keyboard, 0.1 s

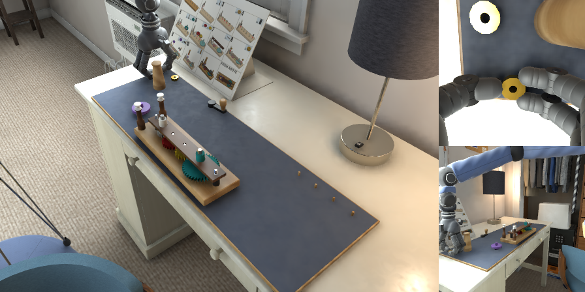R -228 686 1173, 0 100 0, -77 0 -64, 15, tips 0 -21 158, 15 16 160, -15 17 159. Base. Camera 701, -1 66 75, 100 1 0

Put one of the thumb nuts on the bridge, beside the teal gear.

> d1 r3 s1 x15 middle 0 -1 0
